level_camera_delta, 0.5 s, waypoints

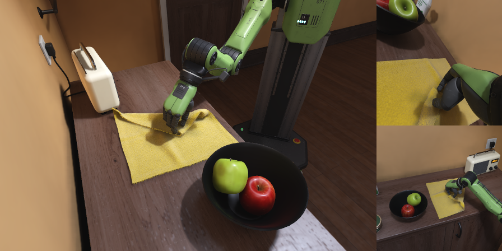R -38 453 508, -11 99 8, -57 0 -82, 12, tips 15 28 124, 15 66 126, 6 43 74, -10 40 66. Camera 484, -1 66 75, 100 2 0

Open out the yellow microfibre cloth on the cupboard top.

R500511499502499499498t500503500i500497500m500500500r500500500
